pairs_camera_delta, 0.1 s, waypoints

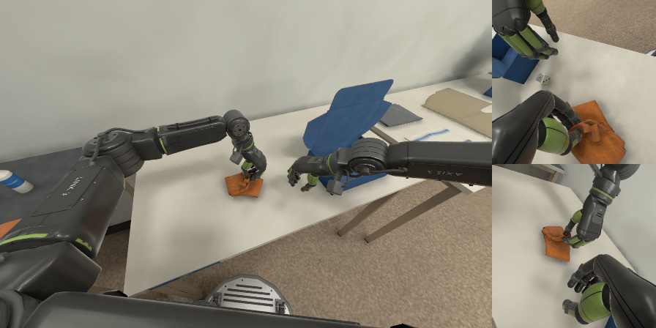R 173 70 538, -1 66 75, -74 -50 44, 19, tips 15 30 125, 21 64 125, 4 64 125, -12 64 121, -27 66 110. L 8 47 609, -31 62 72, -95 -25 -20, 0, tips 16 -41 123, 21 -58 125, 4 -56 124, -12 -53 122, -28 -55 110. Base. Head 5 48. Camera 1355, 0 -67 -75

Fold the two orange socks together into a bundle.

R: position x=+2 y=+1 z=-1 rotation rx=-0.2 ry=-0.2 rz=-0.6 grip=-1 thumb thumb_x=+0 thumb_y=+0 thumb_z=+0 index index_x=+0 index_y=+0 index_z=+0 middle middle_x=+0 middle_y=+0 middle_z=+1 ring ring_x=+0 ring_y=+0 ring_z=+0 little little_x=+0 little_y=+0 little_z=+0 | L: position x=+9 y=+7 z=+10 rotation rx=+0.2 ry=-0.9 rz=+2.9 grip=-1 thumb thumb_x=+1 thumb_y=-8 thumb_z=-3 index index_x=-1 index_y=+5 index_z=-2 middle middle_x=+0 middle_y=+2 middle_z=-1 ring ring_x=+0 ring_y=+0 ring_z=+0 little little_x=+0 little_y=-1 little_z=+0 | base forward=+0 left=+0 turn_left=+0.0 | head pan=+0.6 tilt=-0.1
